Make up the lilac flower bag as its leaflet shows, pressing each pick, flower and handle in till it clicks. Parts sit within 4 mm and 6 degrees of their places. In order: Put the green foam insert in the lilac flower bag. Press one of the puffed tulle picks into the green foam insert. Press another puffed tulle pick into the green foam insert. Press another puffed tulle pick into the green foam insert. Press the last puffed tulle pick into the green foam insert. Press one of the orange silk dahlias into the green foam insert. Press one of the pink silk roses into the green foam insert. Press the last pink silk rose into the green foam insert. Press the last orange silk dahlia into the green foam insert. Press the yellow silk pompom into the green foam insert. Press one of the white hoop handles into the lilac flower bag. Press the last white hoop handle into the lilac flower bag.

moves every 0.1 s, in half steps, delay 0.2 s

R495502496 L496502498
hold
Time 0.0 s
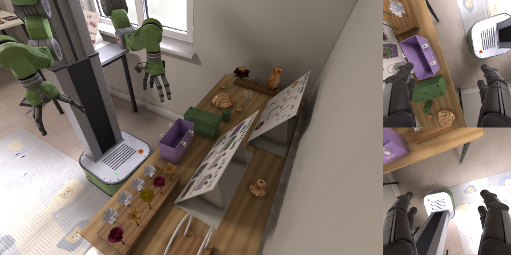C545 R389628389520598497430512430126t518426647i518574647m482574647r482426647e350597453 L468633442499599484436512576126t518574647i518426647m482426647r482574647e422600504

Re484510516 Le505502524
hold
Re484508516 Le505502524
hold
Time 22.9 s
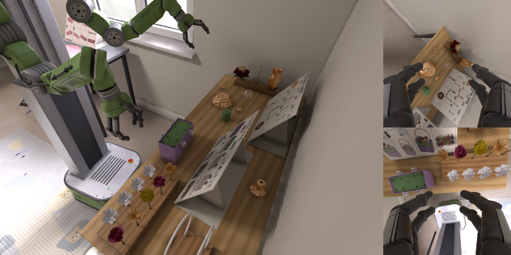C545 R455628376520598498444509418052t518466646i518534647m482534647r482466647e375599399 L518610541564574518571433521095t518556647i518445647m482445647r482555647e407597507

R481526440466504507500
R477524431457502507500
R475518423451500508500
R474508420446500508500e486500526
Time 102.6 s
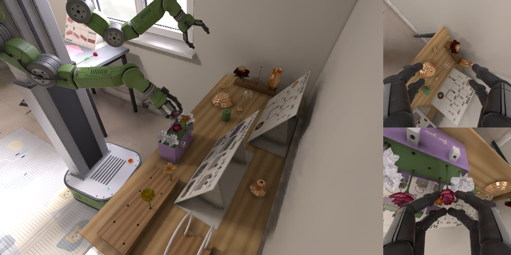C545 R494649425568573502497500600026t519480646i518523646m482508642r482492642e371598412 L518610541564574518571433521095t518556647i518445647m482445647r482555647e408597507

Rt500488501m500517504r500483504
Rt500495501i500505501m500513503r500487503
R497502495i500499501m500508502r500492502
R497498495
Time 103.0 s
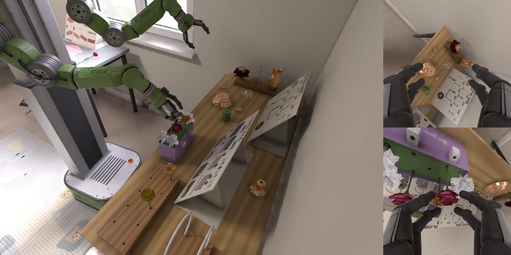C545 R493649425568573502497500600047t519469646i518532646m482524645r482476645e371598412 L518610541564574518571433521095t518556647i518445647m482445647r482555647e407597507

R497482495
R496464491t500498500i500501500m500504500r500496500
R494458472500502500500
R494462450500508500500t500498500
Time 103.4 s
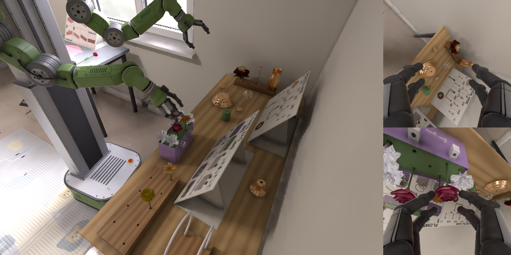C545 R493646425568573502497500600045t519470647i518531647m482529647r482471647e371598412 L518610541564574518571433521095t518556647i518445647m482445647r482555647e407597507

R491480420500514500500
R488498399500516500500
R489504391500518500500
R488506389499518498500
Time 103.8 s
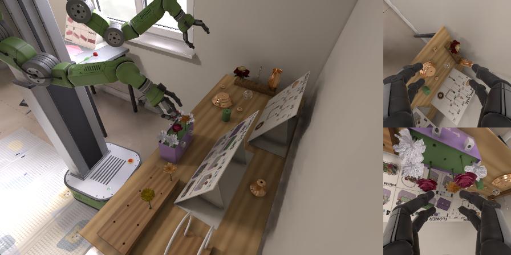C545 R492639409568573496506500600048t519468647i518532647m482532647r482468647e369597410 L518610541564574518571433521095t518556647i518445647m482445647r482555647e407597507

R487516391499518498500
R488526393501520497500
R488540398500518500500
R488552404500516500500
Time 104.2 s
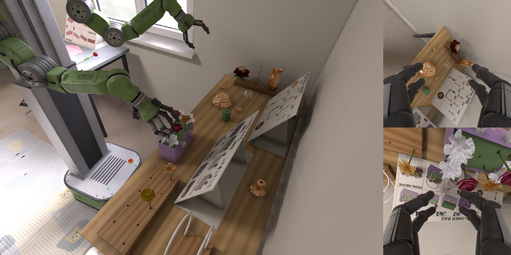C545 R490640389568572488518500598048t519468647i518532647m482532647r482468647e368597407 L518610541564574518571433521095t518556647i518445647m482445647r482555647e407597507

R489556415499516498500
R490552427497514499500
R493542448498508501500
R494528468500504500500
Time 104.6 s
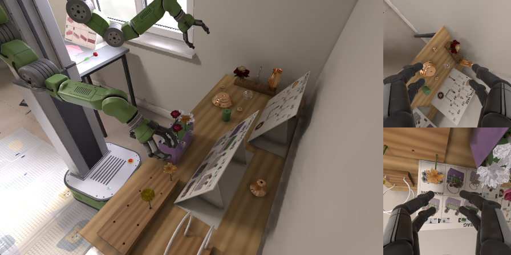C545 R488652367567571478531500595048t519468647i518532647m482532647r482468647e371599402 L518610541564574518571433521095t518556647i518445647m482445647r482555647e407597507

R495514485500502500500
hold
hold
R498504496
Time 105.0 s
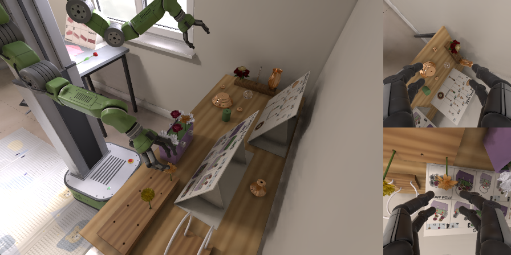C545 R487655363567571477533500594048t519468647i518532647m482532647r482468647e372599401 L518610541564574518571433521095t518556647i518445647m482445647r482555647e407597507

R500506496
R504516494501500502500
R508526494
R511534495
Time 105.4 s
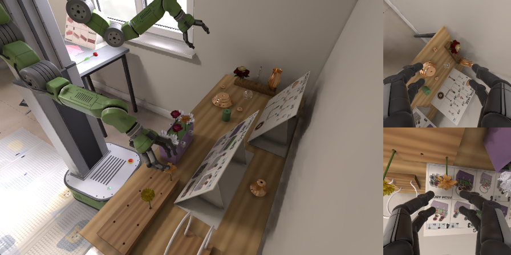C545 R488656363567571476534500594048t519468647i518532647m482532647r482468647e373599401 L518610541564574518571433521095t518556647i518445647m482445647r482555647e407597507

R513536494
R508532494500502500500
R506524495
hold
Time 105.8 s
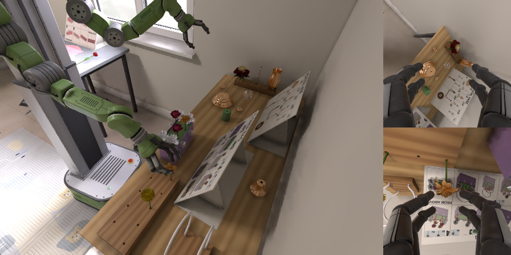C545 R491662362566571476535500594048t519468647i518532647m482532647r482468647e378599399 L518610541564574518571433521095t518556647i518445647m482445647r482555647e407597507

R498506496
hold
Rt500503500i500497500m500497500r500503500
Rt500509500i500491500m500492500r500508500
Rt500512500i500488500m500488500r500512500
